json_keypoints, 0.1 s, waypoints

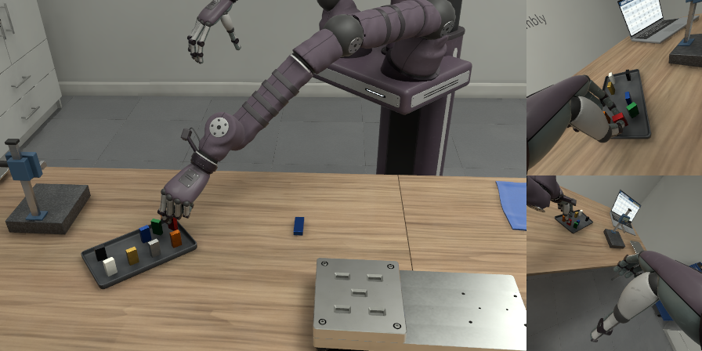R 520 -195 286, 0 0 -100, 100 0 0, 114, tips 15 -24 137, 21 109 141, 4 109 141, -13 110 136, -28 111 118. L 896 117 55, 18 -25 -95, -95 -28 -11, 0, tips 15 -31 139, 15 -52 140, 7 -38 65, -9 -36 58, -23 -36 52. Camera 1356 1116 849, -50 -68 -54, -78 62 -5
{"right": {"points": [519.9, -194.8, 405.7, 452.6, -194.8, 285.8, 586.8, -194.9, 285.5], "thumb": [15.1, -24.4, 137.4], "index": [21.0, 109.2, 140.6], "middle": [4.0, 109.5, 140.5], "ring": [-12.5, 110.0, 135.9], "little": [-28.1, 111.1, 118.1]}, "left": {"points": [874.2, 147.1, 169.0, 886.1, 114.6, 53.7, 905.2, 120.2, 55.8], "thumb": [14.8, -30.8, 139.1], "index": [15.3, -52.3, 140.4], "middle": [7.1, -38.0, 65.3], "ring": [-8.9, -36.1, 57.8], "little": [-22.6, -35.9, 51.8]}}

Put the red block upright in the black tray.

{"right": {"points": [519.7, -194.2, 405.7, 452.4, -194.3, 285.8, 586.6, -194.4, 285.6]}, "left": {"points": [873.9, 147.3, 152.9, 886.2, 114.6, 37.7, 905.2, 120.2, 39.8], "thumb": [14.8, -32.3, 138.7], "index": [15.2, -50.8, 139.9], "middle": [7.1, -38.1, 65.3], "ring": [-8.8, -35.4, 57.4], "little": [-22.6, -36.0, 51.8]}}
